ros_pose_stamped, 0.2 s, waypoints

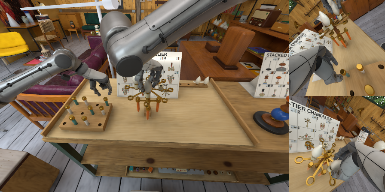R 497 9 1062, 0 0 -100, 69 -72 0, 35, tips 14 24 134, 26 75 135, 7 76 135, -11 47 60. L 582 247 937, 0 0 -100, -26 97 0, 21, tips 14 -25 135, 16 -78 136, 7 -47 80, -11 -44 71. Base. Camera 139 7 1334, 74 3 -67, 4 -100 0
right_pose: {position: {x: 0.4967, y: 0.0086, z: 1.0618}, orientation: {x: -0.929, y: -0.371, z: 0.001, w: 0.000}}
right_gripper: {position: 0.0350}
right_thumb: {thumb_x: 0.0143, thumb_y: 0.0244, thumb_z: 0.1339}
right_index: {index_x: 0.0259, index_y: 0.0750, index_z: 0.1353}
right_middle: {middle_x: 0.0070, middle_y: 0.0761, middle_z: 0.1353}
right_ring: {ring_x: -0.0107, ring_y: 0.0469, ring_z: 0.0603}
left_pose: {position: {x: 0.5822, y: 0.2468, z: 0.9374}, orientation: {x: -0.130, y: 0.992, z: 0.000, w: 0.000}}
left_gripper: {position: 0.0213}
left_thumb: {thumb_x: 0.0143, thumb_y: -0.0247, thumb_z: 0.1345}
left_index: {index_x: 0.0160, index_y: -0.0776, index_z: 0.1359}
left_middle: {middle_x: 0.0069, middle_y: -0.0469, middle_z: 0.0800}
left_ring: {ring_x: -0.0107, ring_y: -0.0435, ring_z: 0.0709}
base: {forward: 0.0000, left: 0.0000, turn_left: 0.000}

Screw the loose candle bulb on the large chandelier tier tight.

right_pose: {position: {x: 0.4966, y: 0.0067, z: 1.0621}, orientation: {x: -0.823, y: -0.569, z: 0.002, w: 0.000}}
right_gripper: {position: 0.0392}
right_thumb: {thumb_x: 0.0144, thumb_y: 0.0234, thumb_z: 0.1339}
right_index: {index_x: 0.0250, index_y: 0.0793, index_z: 0.1353}
right_middle: {middle_x: 0.0070, middle_y: 0.0784, middle_z: 0.1353}
right_ring: {ring_x: -0.0107, ring_y: 0.0436, ring_z: 0.0677}
left_pose: {position: {x: 0.5820, y: 0.2459, z: 0.9378}, orientation: {x: -0.130, y: 0.992, z: 0.000, w: 0.000}}
left_thumb: {thumb_x: 0.0140, thumb_y: -0.0248, thumb_z: 0.1345}
left_index: {index_x: 0.0158, index_y: -0.0771, index_z: 0.1359}
left_middle: {middle_x: 0.0067, middle_y: -0.0470, middle_z: 0.0795}
left_ring: {ring_x: -0.0107, ring_y: -0.0437, ring_z: 0.0705}
base: {forward: 0.0001, left: 0.0001, turn_left: 0.000}
